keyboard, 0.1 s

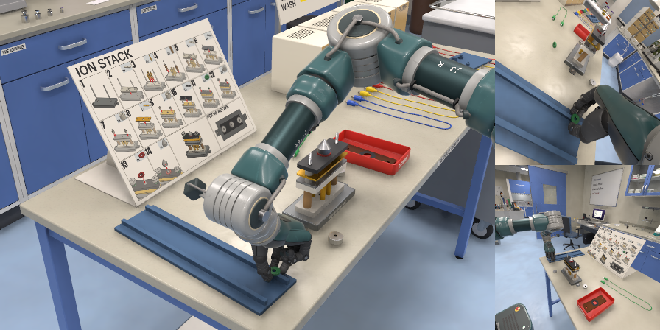R 44 611 715, 1 100 2, 63 -3 78, 15, tips 15 30 124, 24 59 126, 6 61 125, -10 40 66, -21 39 59. Base. Camera 636, 0 50 87, 100 0 0

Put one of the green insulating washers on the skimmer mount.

> x2 thumb 0 -4 0 index 0 2 0 middle 0 2 0
